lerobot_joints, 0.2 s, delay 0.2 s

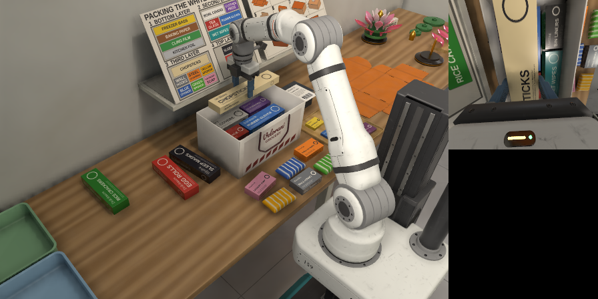R joints 106 35 79 -3 65 75, -118 -589 235, -5 0 -100, -1 100 0, 59. Torso joints 481. Base. Camera 741 243 986, -51 -56 -65, -73 68 0
{"j1.pos": 105.7, "j2.pos": 35.0, "j3.pos": 79.5, "j4.pos": -3.2, "j5.pos": 64.9, "j6.pos": 75.3, "grip.pos": 54, "t1.pos": 480.6, "forward.pos": 0.0, "left.pos": 0.0, "turn_left.pos": 0.0}

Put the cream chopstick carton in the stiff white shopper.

{"j1.pos": 105.7, "j2.pos": 40.8, "j3.pos": 81.7, "j4.pos": -3.5, "j5.pos": 57.0, "j6.pos": 76.3, "grip.pos": 45, "t1.pos": 480.6, "forward.pos": 0.0, "left.pos": 0.0, "turn_left.pos": 0.0}
